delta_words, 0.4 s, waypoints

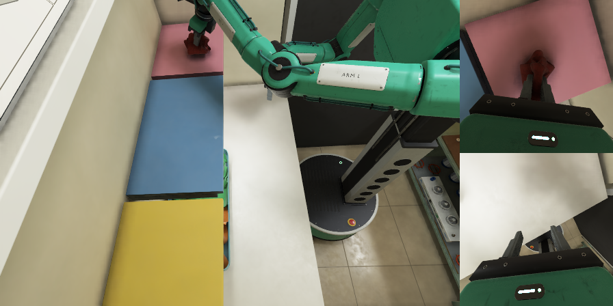R 128 826 789, 0 100 -1, 39 1 92, 60. L -167 570 836, -36 91 20, 48 0 88, 17. Base. Camera 1027, -7 86 50, 100 8 0

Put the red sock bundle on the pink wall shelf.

R right 0 L left 3 down 16 away 1 tipaway 0 close 7 B500500500
